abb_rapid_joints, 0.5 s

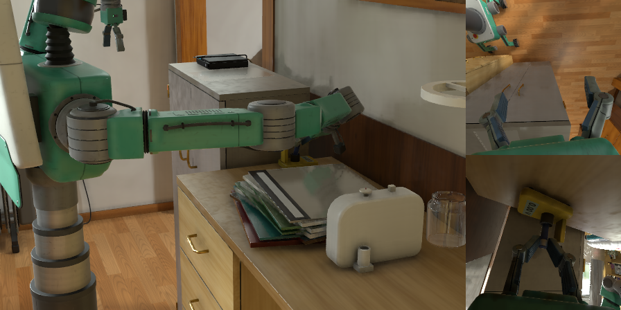R joints 90 22 86 51 143 69 102, 665 -83 82, -7 79 -61, -100 -10 0, 14. L joints 162 -3 -49 100 17 -71 -53, 364 547 285, 0 0 -100, 0 100 0, 116. Torso joints 231. Base. Camera -365 -1557 592, 46 84 -29, 87 -49 -1
T_ROB_R: MoveAbsJ [89.6,21.6,85.8,51.4,143.1,68.6,102.2], vmax, fine, tool0;
T_ROB_R: g_MoveTo 13.9;
T_ROB_L: MoveAbsJ [162.1,-3.3,-49.0,99.7,16.5,-71.3,-52.6], vmax, fine, tool0;
T_ROB_L: g_MoveTo 116.0;
Set_torso [230.6];
Set_base [0.0,0.0,0.0];

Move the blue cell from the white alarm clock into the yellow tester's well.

T_ROB_R: MoveAbsJ [95.8,16.9,78.0,52.0,135.3,68.9,110.3], vmax, fine, tool0;
T_ROB_R: g_MoveTo 1.2;
